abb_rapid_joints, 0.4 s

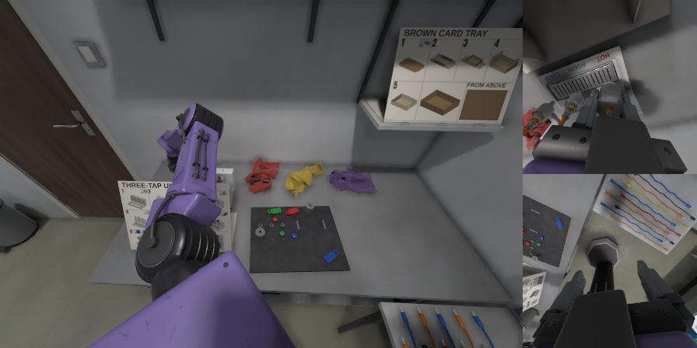R joints 168 33 40 112 -3 -98 76, 392 -161 492, 0 0 -100, 0 -100 0, 94. L joints 113 51 -61 70 71 -63 113, 177 763 140, 0 0 -100, -36 93 0, 40. Torso joints 825. Base. Head 53 45. Camera 98 65 783, 42 56 -71, 80 -60 0
T_ROB_R: MoveAbsJ [167.8,33.3,40.1,112.2,-3.3,-98.4,75.5], vmax, fine, tool0;
T_ROB_R: g_MoveTo 94.0;
T_ROB_L: MoveAbsJ [113.1,50.5,-60.8,70.5,71.1,-63.3,113.3], vmax, fine, tool0;
T_ROB_L: g_MoveTo 40.2;
Set_torso [825.2];
Set_base [0.0,0.0,0.0];
Set_head [53.2,45.3];

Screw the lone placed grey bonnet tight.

T_ROB_R: MoveAbsJ [167.8,33.3,40.1,112.2,-3.4,-98.4,75.5], vmax, fine, tool0;
T_ROB_L: MoveAbsJ [115.8,51.1,-60.5,71.0,67.3,-61.4,88.3], vmax, fine, tool0;
T_ROB_L: g_MoveTo 31.9;
Set_base [0.1,-0.1,0.0];
